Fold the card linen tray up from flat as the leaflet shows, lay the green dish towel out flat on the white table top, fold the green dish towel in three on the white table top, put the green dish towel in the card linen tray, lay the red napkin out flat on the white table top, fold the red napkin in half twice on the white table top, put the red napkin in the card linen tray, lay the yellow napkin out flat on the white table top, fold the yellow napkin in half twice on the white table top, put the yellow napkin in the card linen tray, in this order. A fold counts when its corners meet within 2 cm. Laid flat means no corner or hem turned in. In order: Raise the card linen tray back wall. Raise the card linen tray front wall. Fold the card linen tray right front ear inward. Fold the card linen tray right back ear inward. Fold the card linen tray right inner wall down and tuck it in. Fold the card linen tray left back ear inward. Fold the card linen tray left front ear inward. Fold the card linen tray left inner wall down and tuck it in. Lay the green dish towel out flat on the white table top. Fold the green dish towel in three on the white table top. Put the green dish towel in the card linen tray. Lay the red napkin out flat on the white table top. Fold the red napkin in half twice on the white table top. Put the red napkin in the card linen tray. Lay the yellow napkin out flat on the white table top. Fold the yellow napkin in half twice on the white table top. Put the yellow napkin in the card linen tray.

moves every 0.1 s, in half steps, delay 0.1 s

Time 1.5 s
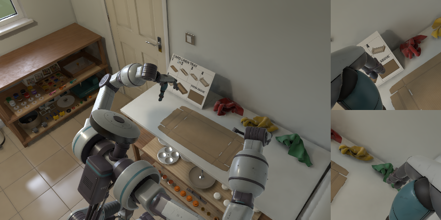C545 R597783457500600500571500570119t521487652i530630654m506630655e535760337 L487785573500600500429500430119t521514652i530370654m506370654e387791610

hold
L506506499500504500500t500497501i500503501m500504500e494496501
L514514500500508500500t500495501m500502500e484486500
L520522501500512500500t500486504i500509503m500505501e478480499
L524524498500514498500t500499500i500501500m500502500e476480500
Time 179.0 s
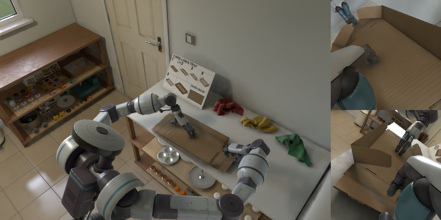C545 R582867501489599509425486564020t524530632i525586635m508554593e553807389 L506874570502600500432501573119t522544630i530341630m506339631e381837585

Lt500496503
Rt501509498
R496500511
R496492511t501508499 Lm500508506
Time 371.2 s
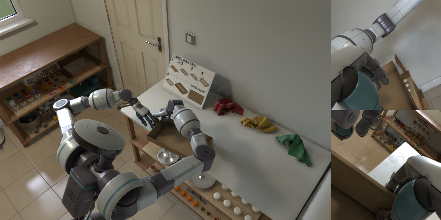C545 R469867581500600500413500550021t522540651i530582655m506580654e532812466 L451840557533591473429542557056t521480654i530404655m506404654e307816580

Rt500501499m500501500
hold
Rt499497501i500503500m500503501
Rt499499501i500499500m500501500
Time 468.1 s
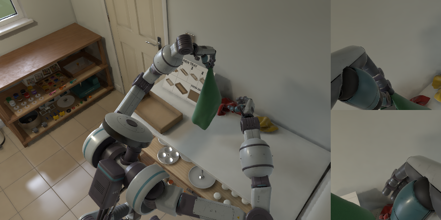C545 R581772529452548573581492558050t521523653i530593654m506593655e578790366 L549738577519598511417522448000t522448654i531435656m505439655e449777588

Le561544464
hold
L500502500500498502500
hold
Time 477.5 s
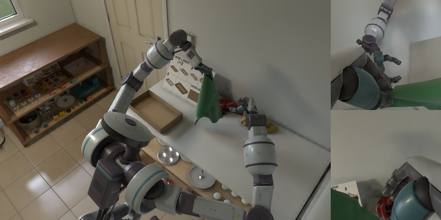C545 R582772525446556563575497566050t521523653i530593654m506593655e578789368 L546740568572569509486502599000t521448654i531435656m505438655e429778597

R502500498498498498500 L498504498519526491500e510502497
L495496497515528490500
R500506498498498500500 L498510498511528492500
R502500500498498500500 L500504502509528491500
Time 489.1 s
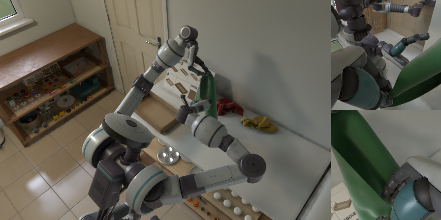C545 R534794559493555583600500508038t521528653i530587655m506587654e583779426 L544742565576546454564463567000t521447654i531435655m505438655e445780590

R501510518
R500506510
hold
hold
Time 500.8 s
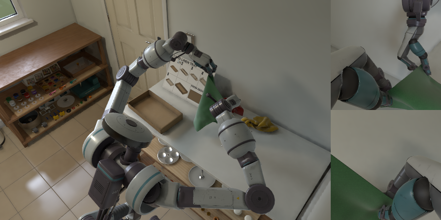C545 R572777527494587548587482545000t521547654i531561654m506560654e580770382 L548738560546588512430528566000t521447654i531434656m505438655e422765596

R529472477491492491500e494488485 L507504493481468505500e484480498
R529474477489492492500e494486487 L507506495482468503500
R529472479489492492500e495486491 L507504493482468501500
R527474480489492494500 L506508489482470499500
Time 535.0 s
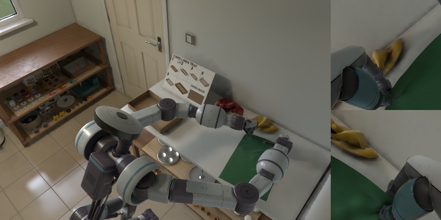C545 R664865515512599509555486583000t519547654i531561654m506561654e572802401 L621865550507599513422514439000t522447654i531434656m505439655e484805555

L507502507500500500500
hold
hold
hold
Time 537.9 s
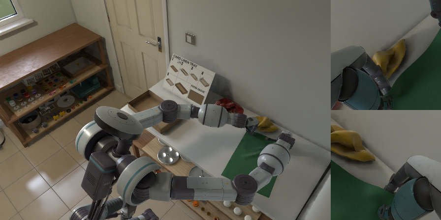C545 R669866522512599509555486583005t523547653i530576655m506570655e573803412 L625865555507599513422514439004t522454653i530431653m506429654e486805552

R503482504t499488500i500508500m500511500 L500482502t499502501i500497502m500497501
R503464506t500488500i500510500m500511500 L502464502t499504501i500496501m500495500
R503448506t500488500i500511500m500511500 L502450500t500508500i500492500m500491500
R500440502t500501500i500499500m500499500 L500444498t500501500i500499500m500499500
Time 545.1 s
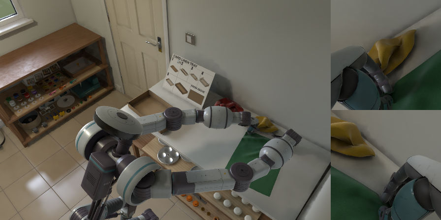C545 R674869523500600500556500583008t523548649i530575652m506578652e573804430 L625869556500600500436500423004t523450649i530428652m506423653e492806537

R499504496i500497500m500497500 L497500496t500497500i500503500m500503500
R499504494t500504500i500496500m500497500 L497500496t500497500m500503500
R497504494t500504499m500496499 L497502496t500496499i500504499m500503500
Rt500504499i500496499 L499502496t500495499i500505499m500503500
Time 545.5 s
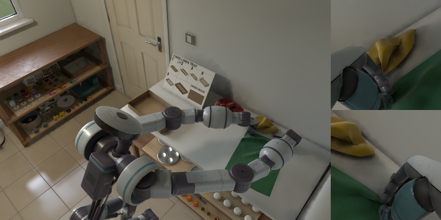C545 R673869522500600500556499583003t523550650i530572652m506576653e573804428 L625869555500600500436500423000t523449650i530430653m506427653e492806538

Rt500505499i500495499m500496500
Lt500494499i500506499m500502500
Lm500502499
Rt500506498i500494498m500497499 Lt500493498i499507498m500503499
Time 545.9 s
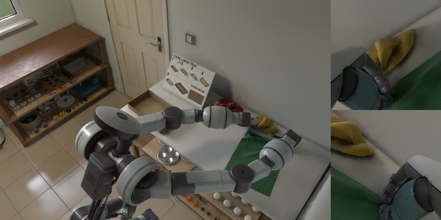C545 R673869521500600500556499583000t522551650i530571653m506572653e573804427 L625869554500600500436500423000t523448650i530431653m506429653e492806539

L500502500m500503499
Lt500492497i499507497
hold
Li500508497
Lm501503500
hold
hold
L500504500m500502499
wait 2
R499494496 L500494498
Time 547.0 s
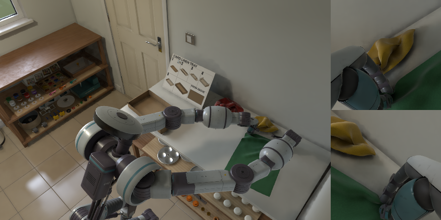C545 R673869521500600500556500583000t522552650i530571653m506570652e573804428 L625869554500600500436500423000t522448651i530431653m506431653e491806539

R497484494 L497482496
R495472491 L495470493
R490466489502498500500 L492464487502500498500
R489464483504500497500 L489464483504498497500
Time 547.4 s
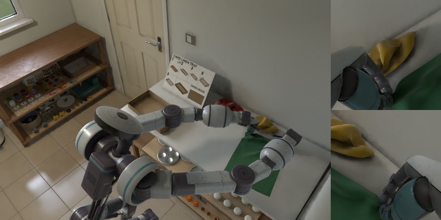C545 R672865520500600500556500583000t522552650i530571653m506570652e574803425 L624865553500600500436500423000t522448651i530431653m506431653e491805541

R487470484506500497500e501482451 L489468483506498497500
R489474481506500497500 L489474483504498497500e491480524
R492478485 L489480483504498497500e491482522
R493488491502500500500 L491488493e494490513
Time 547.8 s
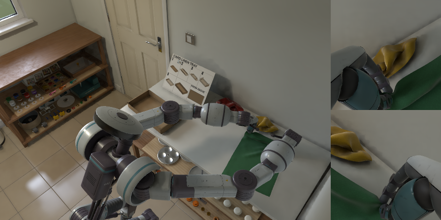C545 R670859517503600503556495583000t522552650i530571653m506570652e574800416 L622859550503600503438505422000t522448651i530431653m506431653e489802546

hold
L500500500
L502502498
hold
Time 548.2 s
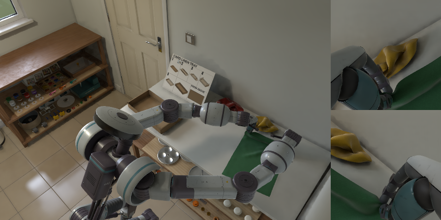C545 R669858516503600504556495583000t522552650i530571653m506570652e574799413 L621858549503600504438505422000t522448651i530431653m506431653e488800548

hold
L500498498
L502498498
hold
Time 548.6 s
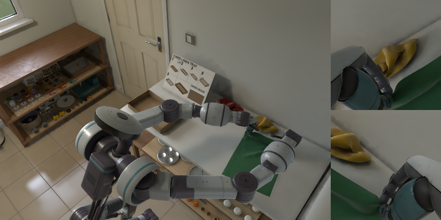C545 R669858516503600504556495583000t522552650i530571653m506570652e574799413 L621857549503600504438505422000t522448651i530431653m506431653e488800548

hold
hold
R497488494502500500500 L495490497
R494476489504500497500 L490480489502500498500
R489470481504500497500 L487472484504500497500
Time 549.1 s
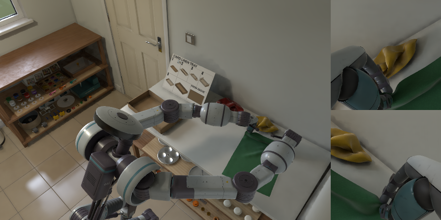C545 R669858516503600504555495583000t522552650i530571653m506570652e574799412 L621857549503600504438505422000t522448651i530431653m506431653e488800548

R487470480504500497500 L485472480504498497500
R487474478 L485472480504498497500
R488478476504500499500 L485476478
R484480474504500497500 L482480474504498497500
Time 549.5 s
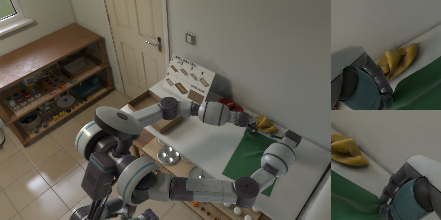C545 R667851512505600507556492583000t522552650i530571653m506570652e573797404 L618851545506600507439509421000t522448651i530431653m506431653e486797552

R481480468506500497500e490490447 L479480471504498497500e492482513
R476480463506498497500e487490439 L474480463506498497500e492480513
R474480460508500497500 L472480462506498497500e494482511
R471486456508500497500 L471490456506498497500m500502499e495490507
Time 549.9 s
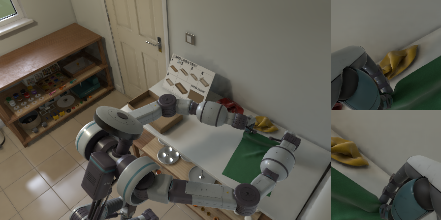C545 R663847506507599510555487583000t522552650i530571653m506570652e571795394 L614846539508599510440513421000t522448651i530431653m506431653e485794555

R473492454508500497500 L471492456506498497500e497490505
R472502452508500497500 L469502454508498497500e498496502
R470512452508500497500 L469512454508496497500
R471518454508498497500 L471520456508496497500e502522498
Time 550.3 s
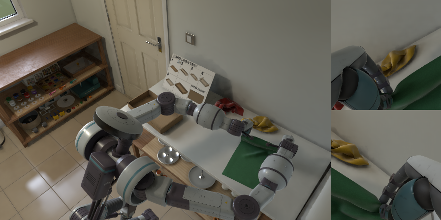C545 R657845497511598515555481582000t522552650i530571653m506570652e567795379 L608845530511598515441519421000t522448651i530431653m506432653e484792556

R471524456506498497500 L471526458506496497500e503540495
R474528460506500497500 L474530460506496497500e503538493
R474526463508500497500 L476524463505496495500
R476530465508500497500 L476528465508498497500
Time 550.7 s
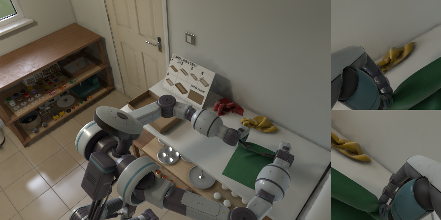C545 R651849488514597520554476581000t522552650i530571653m506570652e561797366 L602849522514597520444524420000t522448651i530431653m506432653e484798556

R479526469508500497500 L481524468508498497500
R482528472506500497500 L484528472506498497500
R484528474504500497500 L486530474504498497500e504530489
R487528478504500497500 L487528478504500499500e503544491
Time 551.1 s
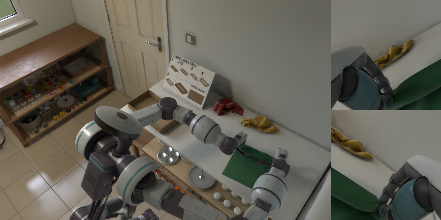C545 R647855482517596525553470579000t522552650i530571653m506570652e556798358 L598855515517595524446530421000t522448651i530431653m506432653e485801554

R489526479506500497500 L487526480504500499500e501538492
R489528483 L487524484506498497500
R490526485504498497500 L490522485
R493518491 L494518489
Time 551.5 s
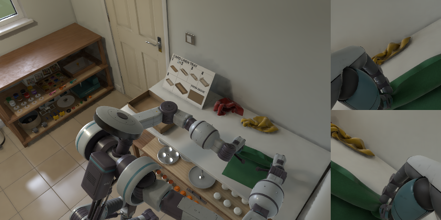C545 R644861478518594527553467578000t522552650i530571653m506570652e553799353 L595860511519594527448533421000t522448651i530431653m506432653e485808552

R497506496502500500500
hold
hold
hold
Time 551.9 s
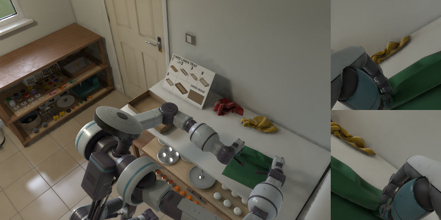C545 R644863477519594529552466578000t522552650i530571653m506570652e553799352 L595862510519594528448534422000t522448651i530431653m506432653e485810551

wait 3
R503488506498500500500 L501488506
R508476511 L503474510500502500500
R511468517498500500500 L506466513498502500500
R511470517498500502500 L508466515498502500500
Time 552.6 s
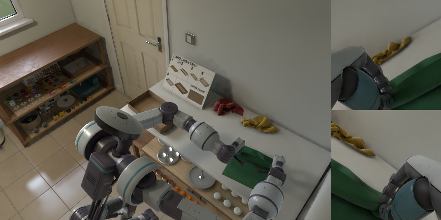C545 R644861478519594528552466578000t522552650i530571653m506570652e553799353 L595860511519594528448534422000t522448651i530431653m506432653e485809552

R513468518496500503500 L511466519498504502500e496476511
R515464522 L515464520498504502500e496472511
R518462528498500500500 L515460522e498474510
R518466528e519496530 L514460524498502500500e496480511
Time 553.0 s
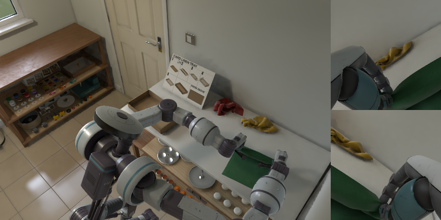C545 R647854481518595527552468579000t522552650i530571653m506570652e556798357 L597852514518595526445532423000t522448651i530431653m506432653e484804554

R521464531 L517460530498502500500e496478511
R521462533 L522458535e495476509
R521470533 L522468539e497482507
R524472535 L526470539e499482504
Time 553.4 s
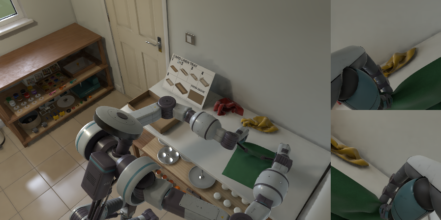C545 R651847488517595526553469579000t522552650i530571653m506570652e559798363 L601844520518595525445531423000t522448651i530431653m506432653e484799556

R524478535 L526478537
R523484533 L522482535
R525486531 L521486531
R521490529e516492536 L519488532
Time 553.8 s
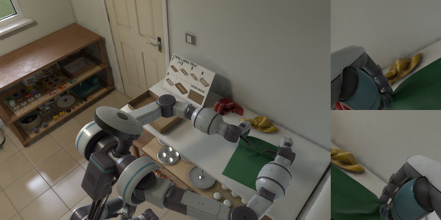C545 R656842495517595526553469579000t522552650i530571653m506570652e563797371 L606839528518595525444531423000t522448651i530431653m506432653e484797556

R518492528 L518492528
R516492524 L518494526
R511498517 L510500515
hold
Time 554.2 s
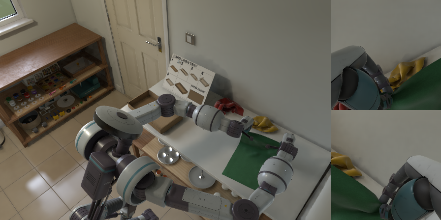C545 R660840501517595526553469579000t522552650i530571653m506570652e566796377 L610837533518595525445531423000t522448651i530431653m506432653e484796556

L500498500
hold
hold
hold
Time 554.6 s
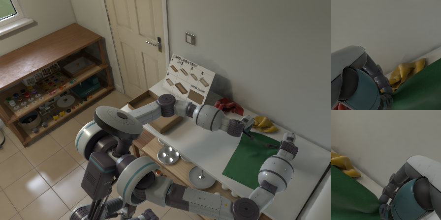C545 R660840501517595526553469579000t522552650i530571653m506570652e566796378 L610837534518595525445531423000t522448651i530431653m506432653e484796556

L500502502
L498502502
hold
hold
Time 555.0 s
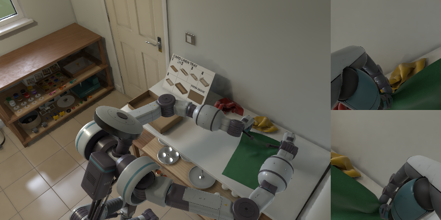C545 R660840501517595526553469579000t522552650i530571653m506570652e566796378 L610837534518595525445531423000t522448651i530431653m506432653e484796556

hold
R493502491 L494502489500498500500
R485504482502500500500 L489504479502496500500
R482506474504500497500 L483506470504496497500
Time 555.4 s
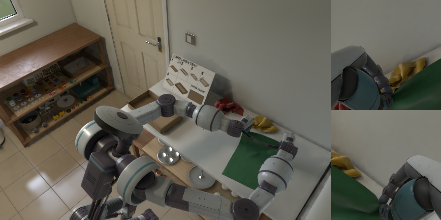C545 R659840501517595526553469579000t522552650i530571653m506570652e566796378 L609838533518595525445531422000t522448651i530431653m506432653e484796556

R482508474 L483504470504496497500e503498495
R482510474502500500500e487500468 L483508470504498499500e503498495
R480512477502500500500 L481508470502498500500e503500493
R482512472 L479512469e501506496
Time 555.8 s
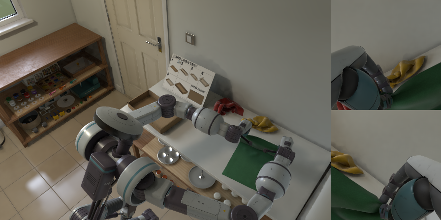C545 R656842495519594528552466578000t522552650i530571653m506570652e563797371 L606839527519594528447534422000t522448651i530431653m506432653e484796555

R479518469 L479516467500498500500e503508493
R481526467 L478526465
R483526468 L480526465
R481530470 L478530465
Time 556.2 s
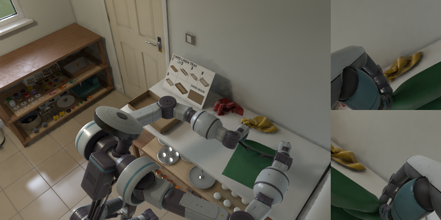C545 R652846489519594528552466578000t522552650i530571653m506570652e560797364 L602843521519594528448534422000t522448650i530431653m506432653e485798554

R482532472 L479534467
R482534474 L479538471e503518493
R484536474 L482542474e501518494
R485536480 L485542478e501520496
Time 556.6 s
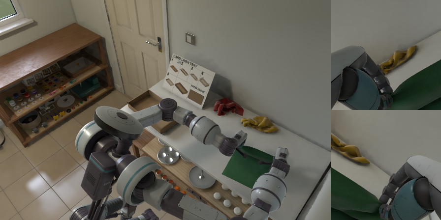C545 R648852483519594528552466578000t522552650i530571653m506570652e556798358 L597850514519594528448534422000t522448650i530431653m506432653e485803553

R487536482 L485540480e501522494
R490534485 L487540484e501522494
R492528487 L492534487
R490532487 L494534487
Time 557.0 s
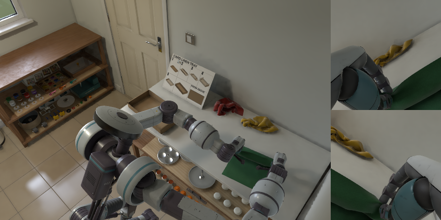C545 R645859480519594528552466578000t522552650i530571653m506570652e554799355 L594858510519594528448534422000t522448650i530431653m506432653e485807552

R492528487 L494530489
R494524489 L494528489
R495522491 L495526491e499528496
L495518493e497524496
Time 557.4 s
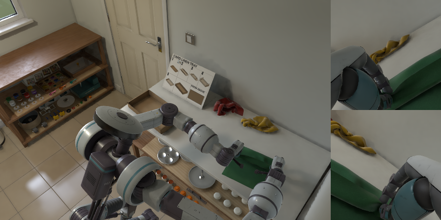C545 R644865477519594528552466578000t522552650i530571653m506570652e553800353 L593864508519594528448534422000t522448650i530431653m506432653e485811551

R500508498 Le498514498
hold
L500502500
hold
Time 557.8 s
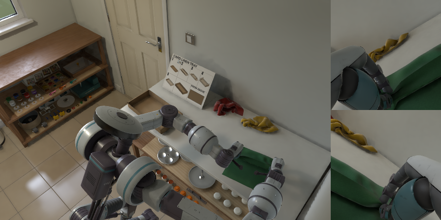C545 R644866477519594528552466578000t522552650i530571653m506570652e553800353 L593866507519594528448534422000t522448650i530431653m506432653e485814550

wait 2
R503486504 L503486504500502500500
R505474507 L503472510498502502500
R506464513 L506462515496504503500
R506464515 L507462517
